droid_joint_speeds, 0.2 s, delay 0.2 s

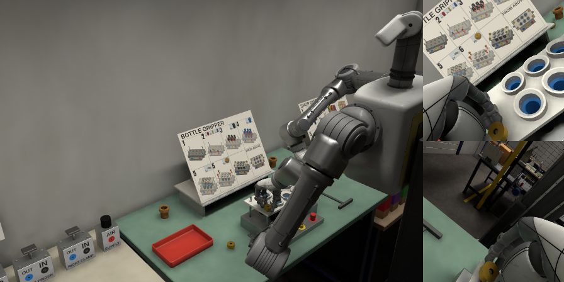R joints 73 43 -97 115 108 -72 -105, 398 -134 146, 0 0 -100, -100 -6 0, 25, tips 15 30 135, 26 71 136, 7 70 136, -11 43 71. L joints 7 34 -61 135 -12 -92 65, 400 125 149, 0 0 -100, -100 3 0, 25, tips 15 -30 135, 25 -70 136, 6 -70 135, -11 -44 71. Torso joints 914. Base. Camera -432 1122 1016, 69 -59 -42, -66 -75 -1

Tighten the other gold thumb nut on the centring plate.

[-0.04, 0.05, 0.03, 0.00, 0.02, 0.08, 0.12, 0.93, 0.006, 0.053, -0.017, -0.003, -0.030, -0.010, 0.000, -0.017, -0.007, 0.000, -0.001, -0.008, 0.04, 0.17, -0.01, 0.04, 0.17, 0.25, -0.19, 0.92, 0.007, -0.059, -0.014, -0.003, 0.026, -0.010, -0.002, 0.016, -0.009, 0.000, 0.000, -0.006, 0.000, 0.000, 0.000, 0.00]
